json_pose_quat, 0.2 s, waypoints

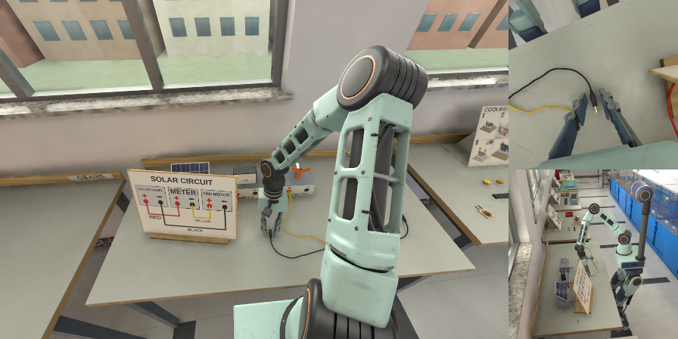R 361 35 31, -25 3 -97, 11 99 0, 30. Base. Camera 2 128 729, 70 -6 -71, -9 -100 0
{"arm": {"position": [0.361, 0.035, 0.031], "rotation": [0.126, -0.054, -0.991, -0.008], "gripper": 0.030}, "base": [0.000, 0.000, 0.000]}

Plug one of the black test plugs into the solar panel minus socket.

{"arm": {"position": [0.361, 0.035, 0.020], "rotation": [0.122, -0.055, -0.991, -0.008]}}
